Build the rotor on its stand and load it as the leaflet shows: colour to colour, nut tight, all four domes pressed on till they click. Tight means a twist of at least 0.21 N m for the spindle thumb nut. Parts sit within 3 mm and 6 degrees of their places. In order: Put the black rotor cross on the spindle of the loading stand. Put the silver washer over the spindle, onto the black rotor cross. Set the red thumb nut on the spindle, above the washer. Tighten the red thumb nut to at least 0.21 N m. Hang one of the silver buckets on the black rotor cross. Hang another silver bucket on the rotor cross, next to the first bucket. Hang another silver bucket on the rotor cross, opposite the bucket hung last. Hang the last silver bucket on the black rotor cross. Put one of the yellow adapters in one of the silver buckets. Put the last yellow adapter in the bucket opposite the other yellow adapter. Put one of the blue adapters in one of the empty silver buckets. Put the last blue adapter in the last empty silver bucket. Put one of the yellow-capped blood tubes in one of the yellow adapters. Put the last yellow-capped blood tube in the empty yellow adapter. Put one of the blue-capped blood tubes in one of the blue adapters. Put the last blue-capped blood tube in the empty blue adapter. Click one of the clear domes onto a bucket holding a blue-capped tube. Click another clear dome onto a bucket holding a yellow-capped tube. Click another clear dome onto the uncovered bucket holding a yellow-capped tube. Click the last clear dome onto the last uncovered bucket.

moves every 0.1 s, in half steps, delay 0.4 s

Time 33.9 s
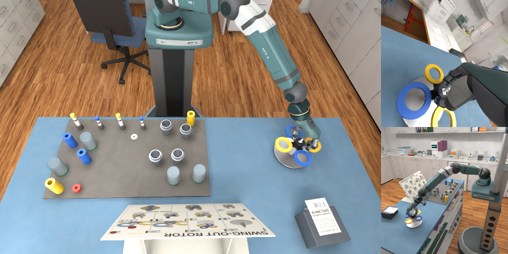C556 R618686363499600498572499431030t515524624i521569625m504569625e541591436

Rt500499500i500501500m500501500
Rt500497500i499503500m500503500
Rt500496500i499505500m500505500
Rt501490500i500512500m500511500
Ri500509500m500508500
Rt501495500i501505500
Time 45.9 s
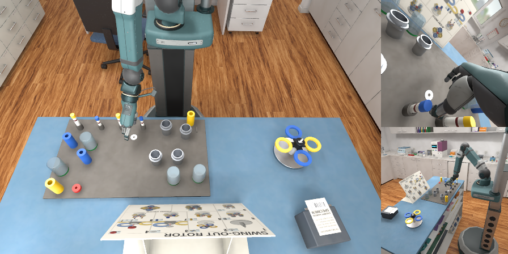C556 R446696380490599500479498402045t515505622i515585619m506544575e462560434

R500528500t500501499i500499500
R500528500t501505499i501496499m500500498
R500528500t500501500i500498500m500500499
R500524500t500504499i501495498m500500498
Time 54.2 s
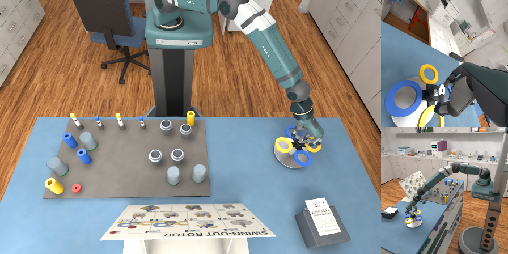C556 R617683360495599491578498438013t515524607i518560608m506545564e540590436

R500484500
R500486500
hold
hold
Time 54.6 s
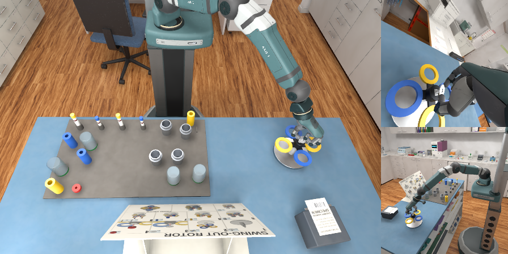C556 R617683360495599491578498438013t516524607i518560608m506545564e540590436

hold
R500500502
R500502502
R500502502
hold
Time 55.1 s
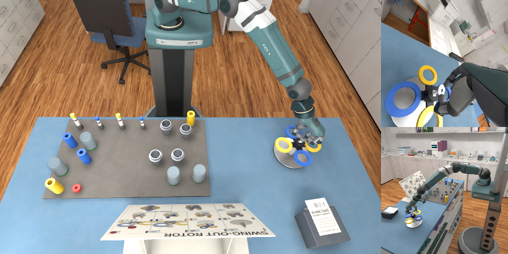C556 R617681360495599491578498438013t516524608i518560608m506545564e540589436

hold
hold
R500502498
R500508498
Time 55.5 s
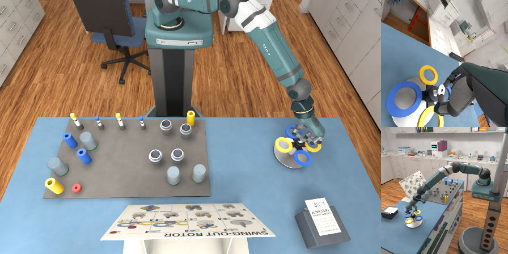C556 R617681360495599491578498438013t516524608i518560608m506545564e540589436

R500514500
hold
hold
R500508500
hold
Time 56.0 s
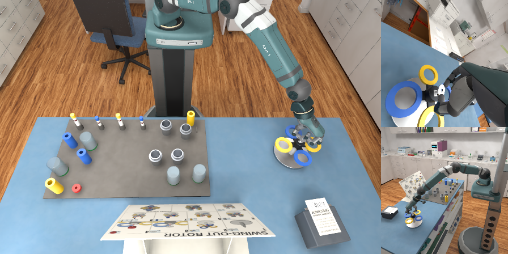C556 R618682360495599491578498438013t516524608i518560608m506545564e540590436

R500506502
R500498502
R500488502
R500488502
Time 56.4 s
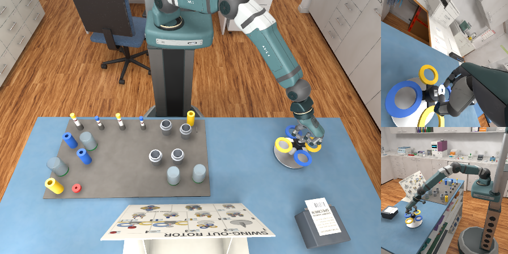C556 R617682360495599491578498438013t516524607i518560608m506545564e540590436

R498492498
R498498498
hold
hold
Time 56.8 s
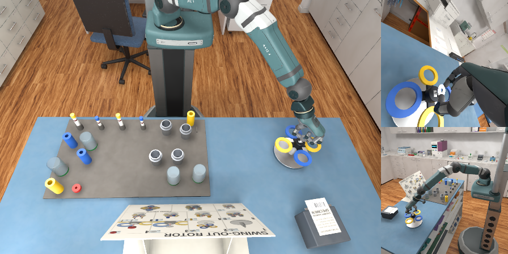C556 R618681360495599491578498438013t516524608i518560608m506545564e540589436

R498502500
R498504500
hold
hold
hold
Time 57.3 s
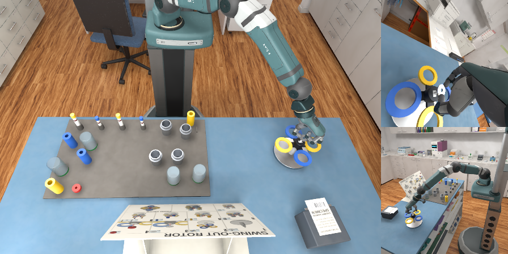C556 R617680360495599491578498438013t516524608i518560608m506545564e540589436

R498500500
R496502500
R498508500
R500514502
Rt500503498i501496499
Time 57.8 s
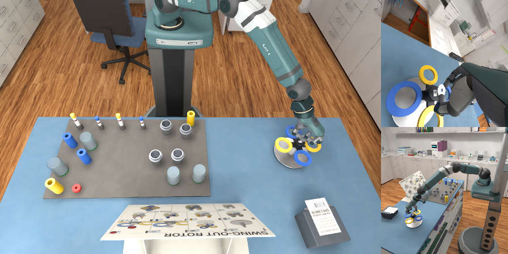C556 R617681360495599491578498438013t516524608i518560608m506545564e540589436

hold
R498502500
hold
R500502500
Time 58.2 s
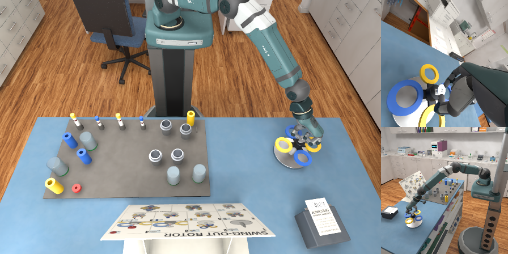C556 R617683360495599491578498438013t516524607i518560608m506545564e540589436

R500512500
R500522500
R500518500
hold
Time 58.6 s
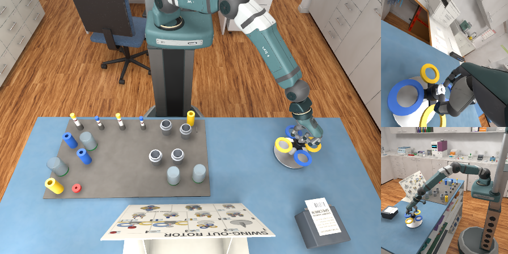C556 R617683360495599491578498438013t516525607i518561609m506545564e540590436

R500502500
hold
Rt500501498i500497498
Rt500501499i500499499
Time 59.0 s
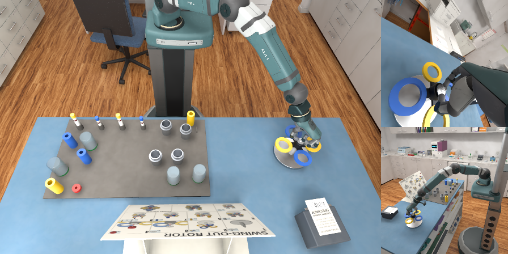C556 R617686360495599491578498438013t516525607i518561609m506545564e541592436

Rt500499500i500501500
Rt500497500i500503500
Rt500494501i500506500
Rt499493500i498515500m500499504
